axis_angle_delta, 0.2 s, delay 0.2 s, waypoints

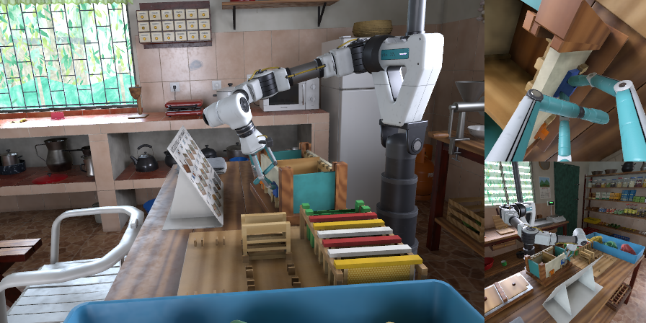R 474 -65 111, -45 0 -89, 87 -23 -44, 43, tips 0 53 154, 7 8 199, -18 9 201. Base. Camera 986 940 496, -36 -90 -26, -92 38 -4

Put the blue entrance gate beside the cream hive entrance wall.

position: 0.0 -0.4 -0.2; rotation: 0.98 -0.21 -0.01 3.5; gripper: 4.2; thumb: 0.0 0.0 0.0; index: 1.3 -0.5 0.2; middle: 2.4 -0.7 -0.7
base: 0.0 0.1 0.0
